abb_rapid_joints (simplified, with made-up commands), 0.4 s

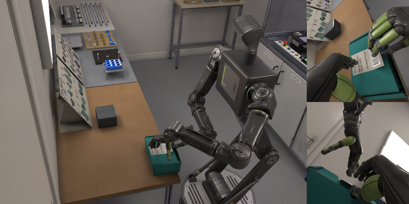R joints 23 2 -85 88 -77 -85 95, 425 96 95, 89 2 -45, 45 -2 89, 18, tips 16 32 124, 21 65 125, 4 65 125, -13 66 122, -28 68 110. L joints 62 44 -66 95 82 -67 -33, 497 153 116, 6 15 -99, -25 96 13, 96, tips 15 12 123, 21 -104 125, 4 -106 125, -12 -107 122, -28 -104 102. Torso joints 473. Base. Camera 908 1225 1278, -25 -76 -60, -96 28 4
T_ROB_R: MoveAbsJ [23.0,2.2,-85.4,88.3,-77.1,-84.5,94.5], v10, fine, tool0;
T_ROB_R: g_MoveTo 17.9;
T_ROB_R: Set_thumb [15.8,32.2,123.7];
T_ROB_R: Set_index [21.0,65.2,125.0];
T_ROB_R: Set_middle [3.9,65.2,125.0];
T_ROB_R: Set_ring [-12.6,65.8,121.8];
T_ROB_R: Set_little [-27.5,68.1,109.6];
T_ROB_L: MoveAbsJ [62.2,43.8,-66.3,95.3,81.5,-67.1,-32.9], v10, fine, tool0;
T_ROB_L: g_MoveTo 96.0;
T_ROB_L: Set_thumb [14.8,11.7,123.1];
T_ROB_L: Set_index [20.7,-104.2,124.7];
T_ROB_L: Set_middle [4.0,-106.1,125.4];
T_ROB_L: Set_ring [-12.0,-107.3,122.0];
T_ROB_L: Set_little [-27.9,-104.4,102.2];
Set_torso [472.6];
Set_base [0.0,0.0,0.0];

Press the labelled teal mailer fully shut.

T_ROB_R: MoveAbsJ [23.0,2.2,-85.4,88.0,-77.0,-84.5,94.6], v10, fine, tool0;
T_ROB_R: g_MoveTo 29.1;
T_ROB_R: Set_thumb [13.8,21.1,124.9];
T_ROB_R: Set_index [21.0,65.4,125.0];
T_ROB_R: Set_middle [3.8,65.3,125.0];
T_ROB_R: Set_ring [-12.7,65.5,121.6];
T_ROB_R: Set_little [-27.6,68.2,109.6];
T_ROB_L: MoveAbsJ [62.2,44.0,-66.3,96.0,81.4,-67.3,-32.3], v10, fine, tool0;
T_ROB_L: g_MoveTo 95.7;
T_ROB_L: Set_thumb [14.4,12.1,123.2];
T_ROB_L: Set_index [20.7,-106.8,123.8];
T_ROB_L: Set_middle [4.5,-105.5,125.6];
T_ROB_L: Set_little [-27.8,-104.6,102.3];
Set_base [0.2,0.0,0.0];
